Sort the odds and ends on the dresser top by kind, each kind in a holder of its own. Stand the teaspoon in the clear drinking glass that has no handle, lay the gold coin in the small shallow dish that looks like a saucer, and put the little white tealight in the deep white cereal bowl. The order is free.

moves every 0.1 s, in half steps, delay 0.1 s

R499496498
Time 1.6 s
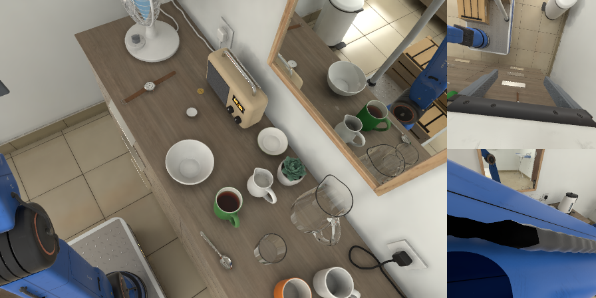C565 R380655364500600500448500585128

R506500498
R517504501500500500496
R535512504
R550518508500500500491
R568524511
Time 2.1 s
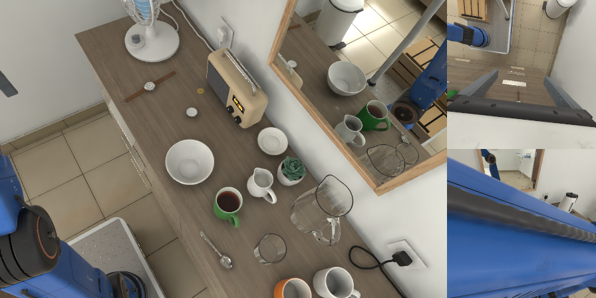C565 R385657364500600500448500585128

R579530514502500499487
R586532516
R590532515501500498495
R591532517
R589532517499500498496
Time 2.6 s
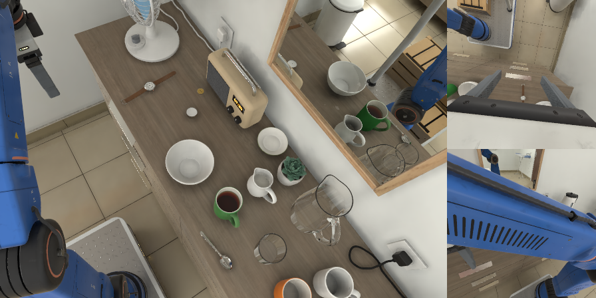C565 R406665369499600500448500585110

R587532520
R587534520501500498496
R587536518501500498500
R589534517501500498495
R589534519
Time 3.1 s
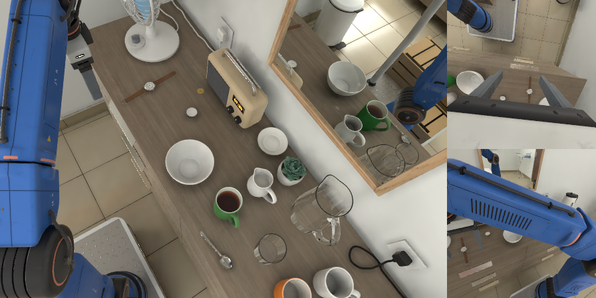C565 R428675374499600500447500585097

R589532519499500498496
R587534520
R587534520501500498496
R589534517
R589534517501500498495
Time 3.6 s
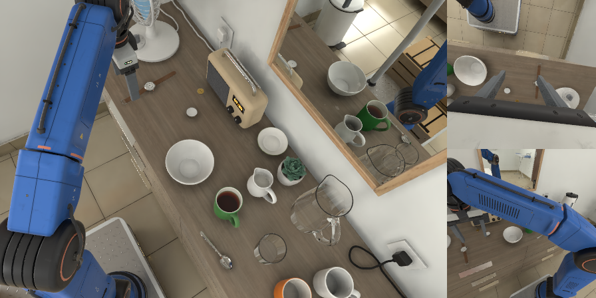C565 R451684379499600500447500585089

R589534517
R587532518499500498496
R586530516
R584532517
R575528513
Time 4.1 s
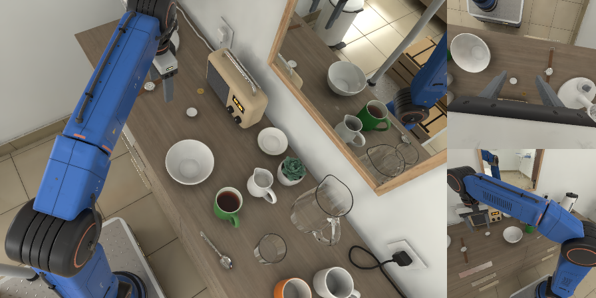C565 R471692383499600500447500585080

R562524513501500498497
R545516510
R531508505
R517502501500500500500
R506498500
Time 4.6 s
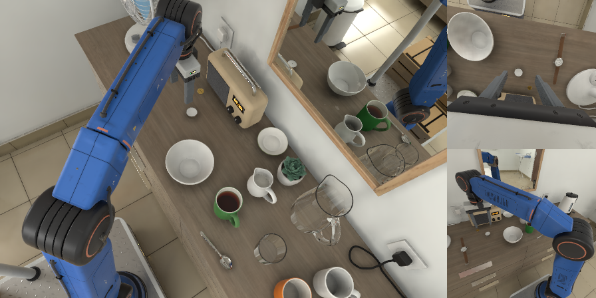C565 R486699386500600500447500585077

hold
hold
hold
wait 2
R497494497
hold
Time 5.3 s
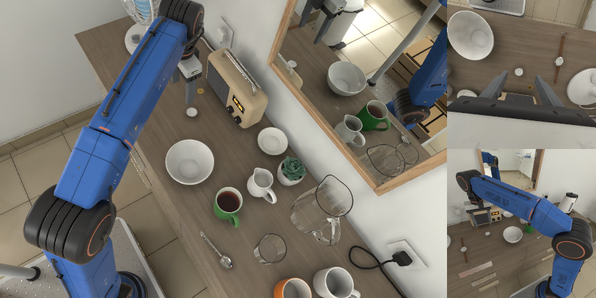C565 R487699386500600500447500585077

hold
R498496499
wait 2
R504506499
R506520500500500500496
R511540503
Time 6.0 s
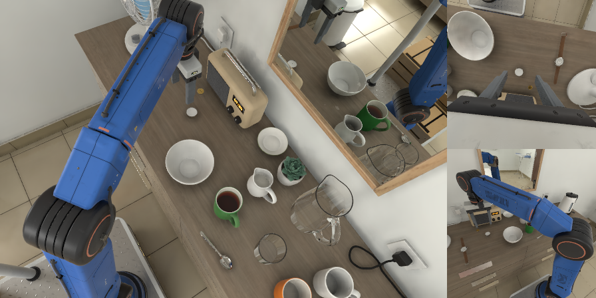C565 R487700386500600500447500585077

R514554504500502500493
R521568506
R523574508499500498497
R523568506
R518554503
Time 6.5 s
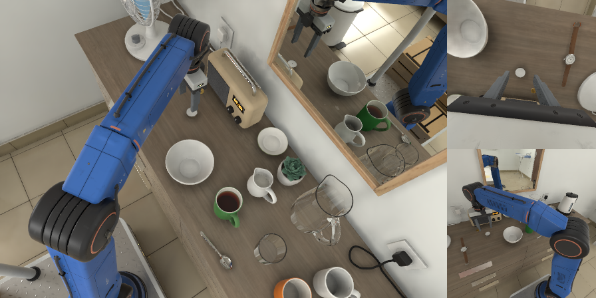C565 R492716388500600499448501585067

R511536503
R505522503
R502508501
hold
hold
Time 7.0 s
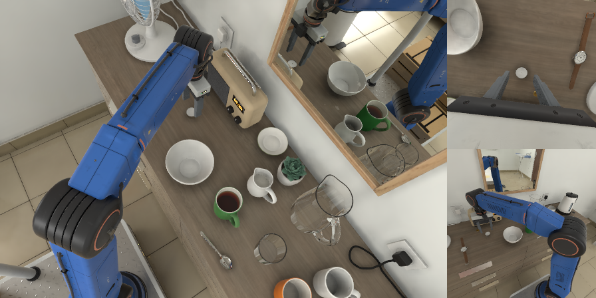C565 R494724389500600499448501585067

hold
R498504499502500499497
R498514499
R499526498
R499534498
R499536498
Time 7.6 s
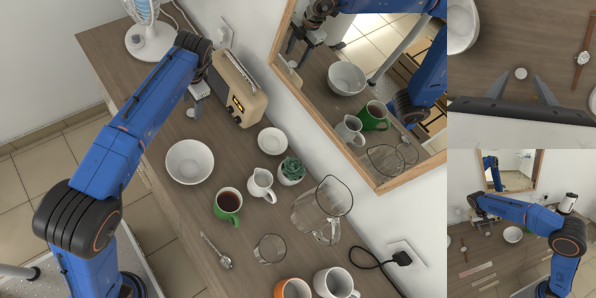C565 R494728389500600500448500585064

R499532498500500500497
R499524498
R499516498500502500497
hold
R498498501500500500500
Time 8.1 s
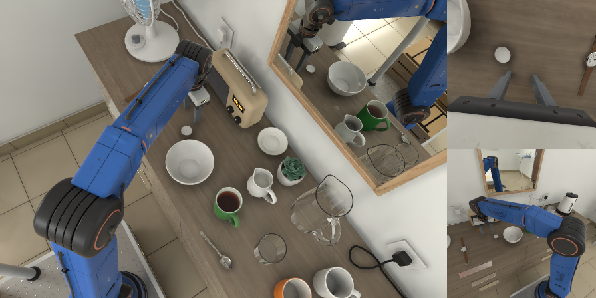C565 R494735389500600500448500586058

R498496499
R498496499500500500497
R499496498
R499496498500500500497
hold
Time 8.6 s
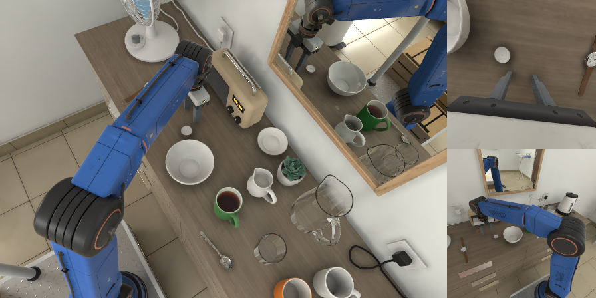C565 R494735389500600500448500586052

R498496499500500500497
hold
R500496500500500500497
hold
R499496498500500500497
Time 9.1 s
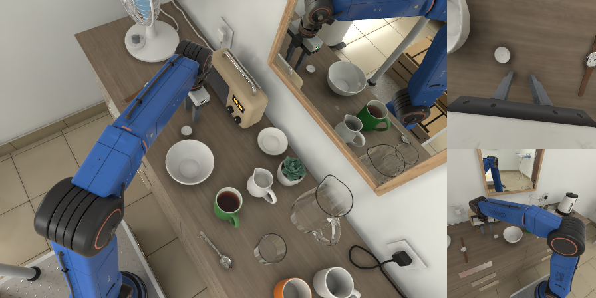C565 R494735389500600500448500586046

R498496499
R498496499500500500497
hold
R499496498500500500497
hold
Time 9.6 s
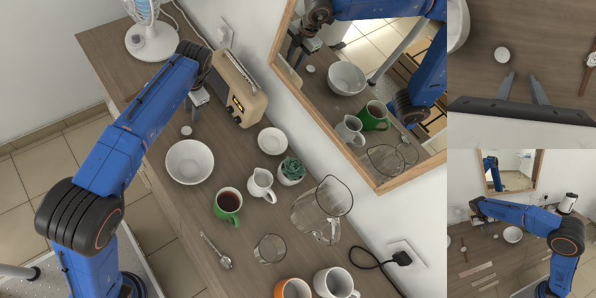C565 R494735389500600500448500586037

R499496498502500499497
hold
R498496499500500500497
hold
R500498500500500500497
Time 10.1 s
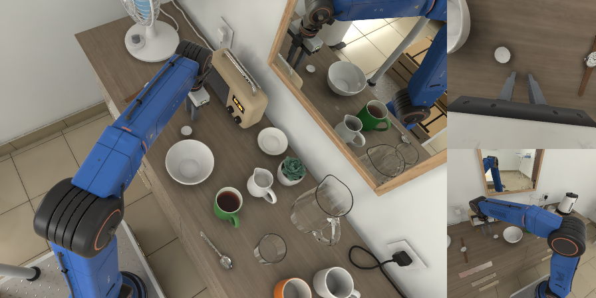C565 R494735389500600500448500586031

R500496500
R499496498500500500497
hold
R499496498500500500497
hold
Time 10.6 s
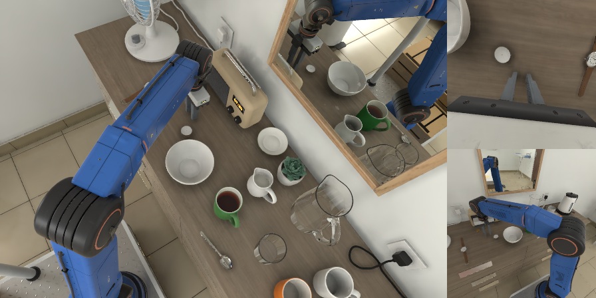C565 R494735389500600500448500585022

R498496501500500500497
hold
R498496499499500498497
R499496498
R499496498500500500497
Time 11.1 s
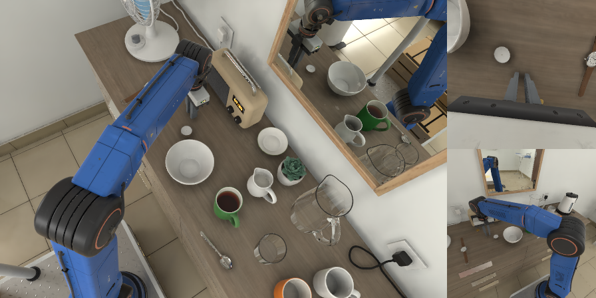C565 R494735389500600500448501586016

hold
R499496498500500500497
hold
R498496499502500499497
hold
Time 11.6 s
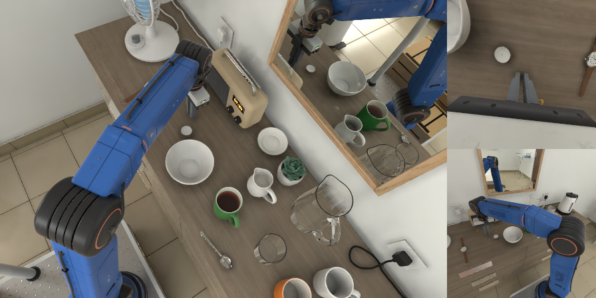C565 R494735389500600499448501586004

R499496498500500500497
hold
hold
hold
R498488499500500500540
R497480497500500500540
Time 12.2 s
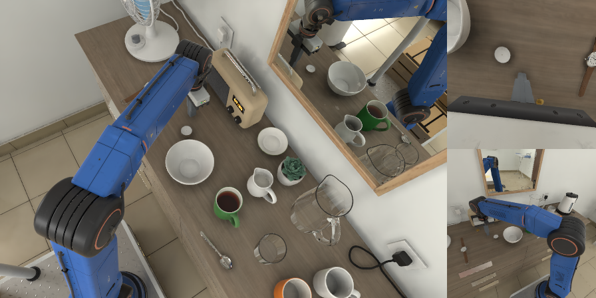C565 R494735389500600500448500586000

R498470494502498499540
R497464490502498499540
R495466485500500500540
R494476479500500500540
R492484467500500500524
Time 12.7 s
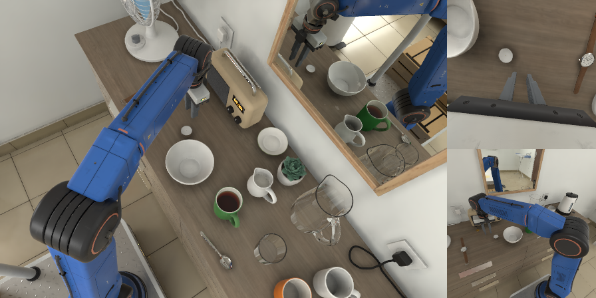C565 R494729387500600500448500585040

R489488455
R487492450
R487494450
R488498453
R489504462
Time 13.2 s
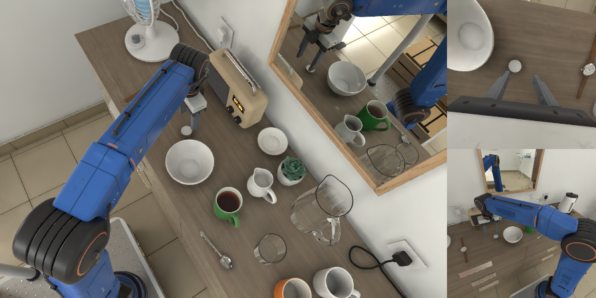C565 R492727377500600500448500585064

R492518473
R493530483
R495532491
R497526497
R500516500
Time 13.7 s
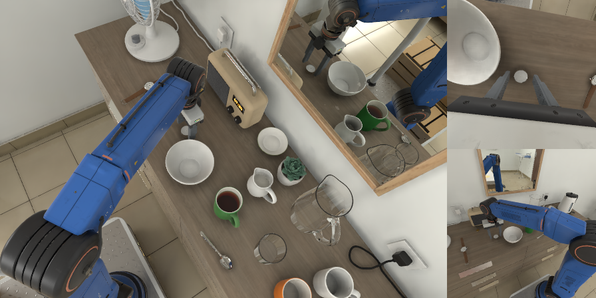C565 R490733371500600500448500585064

R500510500
hold
hold
hold
R499498498500500500497
hold
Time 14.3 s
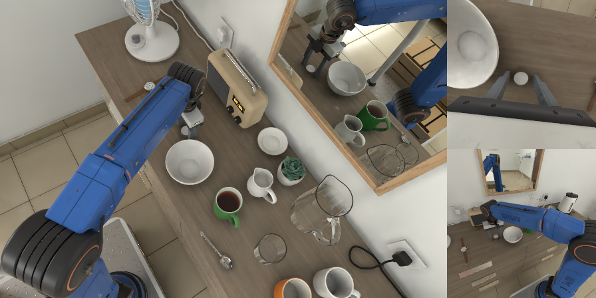C565 R490736371500600500448500585064

hold
hold
R498496501500500500497
hold
R498496499500500500497
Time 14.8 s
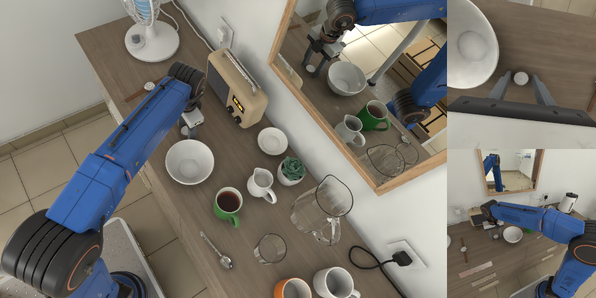C565 R490736371500600500448500585058

hold
R499496498500500500497
hold
R500496500500500500497
hold
